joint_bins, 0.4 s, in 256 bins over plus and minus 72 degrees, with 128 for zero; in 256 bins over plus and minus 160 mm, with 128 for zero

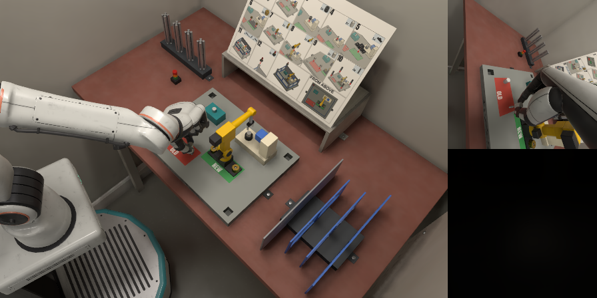R joints 22 -9 128 32 57 -128, 508 -48 82, 22 -14 -96, 54 84 0, 1, tips 21 49 176, 23 80 178, 9 64 90, -14 60 80, -31 60 72. Torso joints 425. Base. Camera 288 -578 956, 28 45 -85, 85 -53 0

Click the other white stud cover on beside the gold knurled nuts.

128 129 130 132 126 125 0 130 132 127 128 125 127 128 128 128 128 128 127 128 128 128 128 128 128 128
